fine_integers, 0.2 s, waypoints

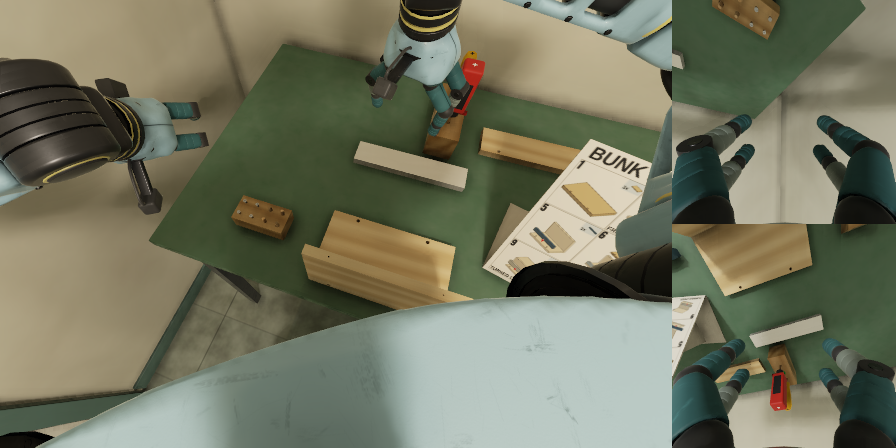R 421 -229 304, 12 -17 -98, 80 60 0, 80, tips 19 -48 131, 19 48 131, -19 48 131, -19 -48 131. L 474 125 301, 67 -5 -74, 8 100 1, 67, tips 18 42 131, 19 -41 131, -19 -41 131, -19 42 131. Base. Head -17 64. Camera 116 -17 625, 42 -13 -90, -29 -96 0
42103,-22938,30391,13230,26389,-1451,7987,1882,-4800,13069,1857,4807,13129,-1857,4809,13103,-1857,-4780,13107,47371,12476,30052,951,23994,-281,6708,1820,4189,13103,1857,-4139,13088,-1857,-4141,13101,-1857,4151,13111,0,0,0,-2967,11153

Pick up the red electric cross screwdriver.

41942,-23004,30449,13226,26379,-1422,7983,1879,-4852,13062,1857,4813,13127,-1857,4814,13101,-1857,-4855,13097,47214,12451,30121,941,23982,-287,6742,1820,4209,13103,1857,-4176,13088,-1857,-4099,13101,-1857,4116,13111,-2078,-3599,-1133,-2969,11154
